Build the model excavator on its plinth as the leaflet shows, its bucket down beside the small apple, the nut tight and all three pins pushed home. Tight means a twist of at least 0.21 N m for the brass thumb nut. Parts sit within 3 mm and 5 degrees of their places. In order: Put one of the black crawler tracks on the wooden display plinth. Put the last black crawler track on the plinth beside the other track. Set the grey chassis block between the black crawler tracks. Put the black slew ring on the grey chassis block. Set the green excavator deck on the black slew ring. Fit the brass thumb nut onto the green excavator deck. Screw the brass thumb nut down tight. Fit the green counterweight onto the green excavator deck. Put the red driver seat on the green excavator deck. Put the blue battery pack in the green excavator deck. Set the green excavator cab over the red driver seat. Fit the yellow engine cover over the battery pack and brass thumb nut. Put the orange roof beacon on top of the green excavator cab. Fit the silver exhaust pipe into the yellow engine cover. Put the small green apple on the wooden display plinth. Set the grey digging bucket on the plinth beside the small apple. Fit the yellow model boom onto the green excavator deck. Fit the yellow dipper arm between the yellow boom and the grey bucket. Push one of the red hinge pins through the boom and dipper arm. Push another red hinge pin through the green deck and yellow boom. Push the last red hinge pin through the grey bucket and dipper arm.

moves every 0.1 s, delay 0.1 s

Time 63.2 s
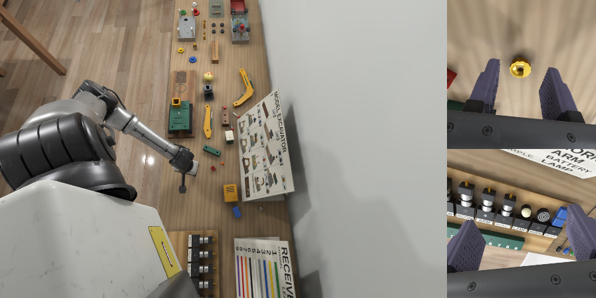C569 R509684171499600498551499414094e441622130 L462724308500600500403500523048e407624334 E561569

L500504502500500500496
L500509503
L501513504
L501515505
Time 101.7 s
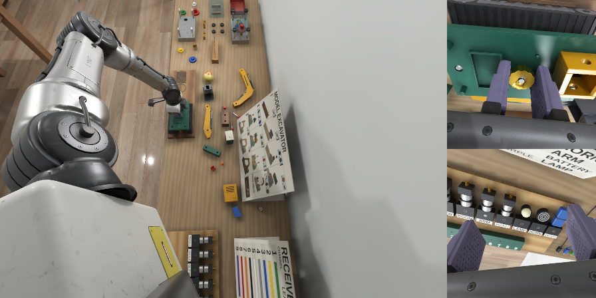C569 R509684171499600498551499414094e441622130 L447711378500600499515501599027e417592357 E561569

L499500500500520500500
L499500500500520500500
L499500500500520500500
L499500500500519500500
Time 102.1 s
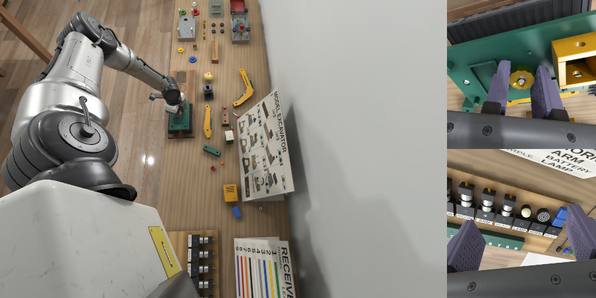C569 R509684171499600498551499414094e441622130 L447711378500600499544501590027e417592357 E561569

L499500500500519500500
L499500500500520500500
L499500500500520500500
L500500500500493500500
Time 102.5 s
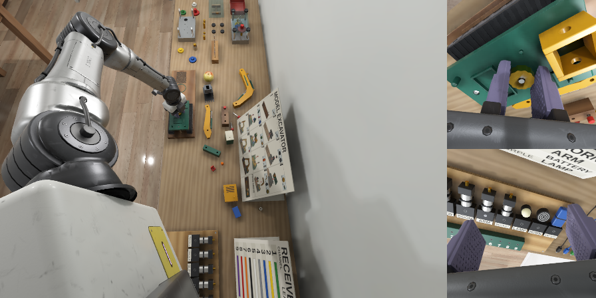C569 R509684171499600498551499414094e441622130 L447711378500600499568501574027e417592357 E561569

hold
hold
hold
hold
L500500500500521500500
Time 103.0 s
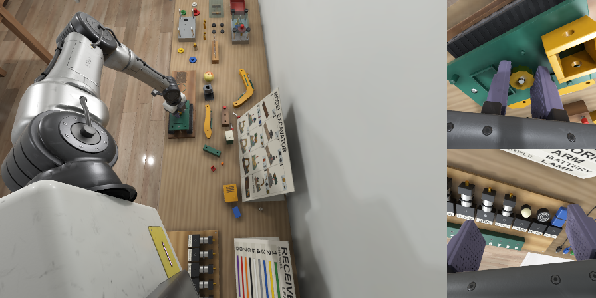C569 R509684171499600498551499414094e441622130 L447711378500600499557500582026e417593356 E561569

L500500500501543500500
L500499500501551500500
L500499500500549500500
L500499500500531500500
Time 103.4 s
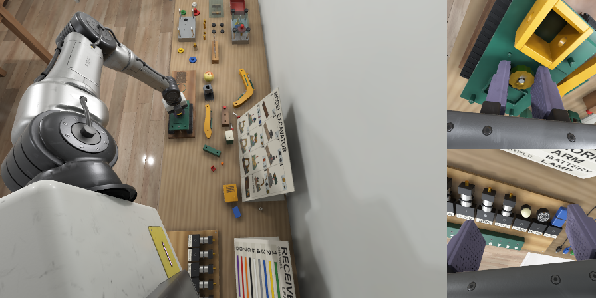C569 R509684171499600498551499414094e441622130 L447711378500600500596500528027e416592356 E561569

L500500500500511500500
hold
L500500500500501500500
hold
L500500500500502500500
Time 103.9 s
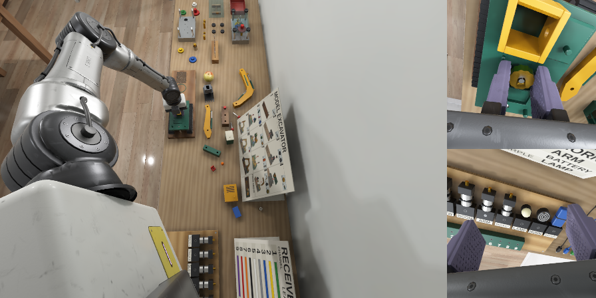C569 R509684171499600498551499414094e441622130 L447711378500600500598500519026e416592356 E561569

L500500500500510500500
L500500500500517500500
L500500500500513500500
L500500500500506500500
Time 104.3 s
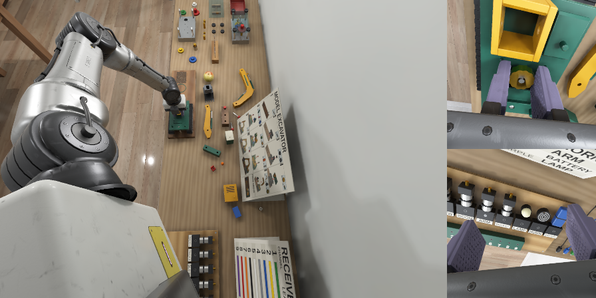C569 R509684171499600498551499414094e441622130 L447711378500600500600500504027e416592356 E561569

hold
hold
L500500500500502500514
hold
hold
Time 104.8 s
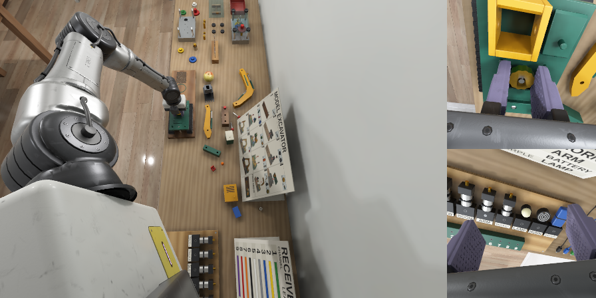C569 R509684171499600498551499414094e441622130 L447711378500600500600500503027e416592356 E561569

hold
hold
hold
hold
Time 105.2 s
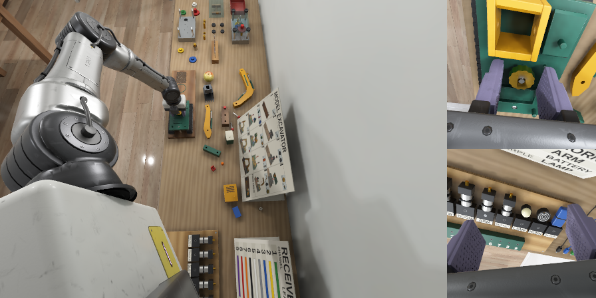C569 R509684171499600498551499414094e441622130 L447711378500600500600500501041e416592356 E561569

hold
L501497499500499500500
L503493497500497500500
L507489492500493500500
L514486483500486500500
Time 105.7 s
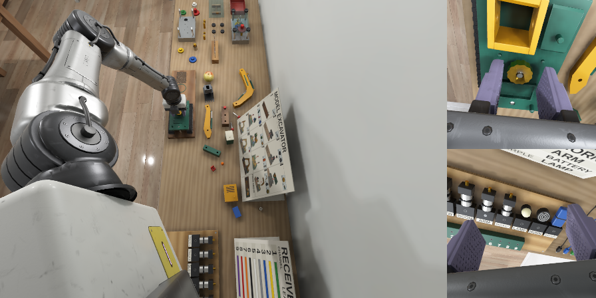C569 R509684171499600498551499414094e441622130 L449709376500600500600500507041e415590357 E561569

L522486473500478500500
L531490464500472500500
L536499459500467500500
L537511457499464500500
